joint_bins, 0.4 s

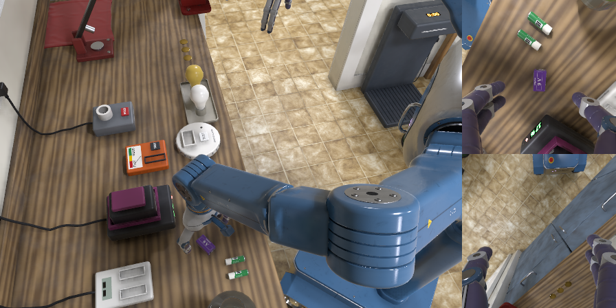R joints 133 0 63 0 -69 -90, 659 -225 1115, 0 0 -100, 0 100 0, 126, tips 0 -75 146, 12 74 147, -12 74 147. L joints 154 57 101 -62 -57 -91, 475 467 989, 0 0 -100, 22 98 0, 93, tips 0 55 146, 12 -54 147, -12 -55 147. Torso joints 780. Camera 252 718 1760, 31 -50 -81, -85 -53 1

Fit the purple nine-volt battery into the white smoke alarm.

128 128 129 128 128 128 255 128 128 128 128 128 128 128 128 128 103 123 123 131 151 125 129 128 124 128 128 139 128 128 139 128 128
